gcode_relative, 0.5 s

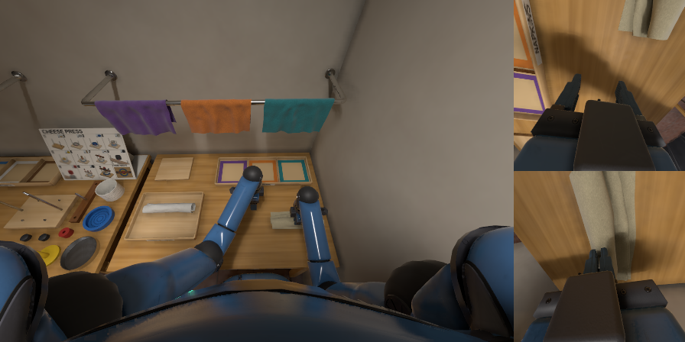R 391 -202 57, -7 0 -100, 100 -3 -7, 8. L 488 2 85, 0 0 -100, -100 3 0, 66. Base. Camera 102 -2 857, 59 -2 -80, -3 -100 0

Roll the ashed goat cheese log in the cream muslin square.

T1 G91 G1 X22.3 Y-0.6 Z0.3 A0.0 B0.0 C0.0 S9.1
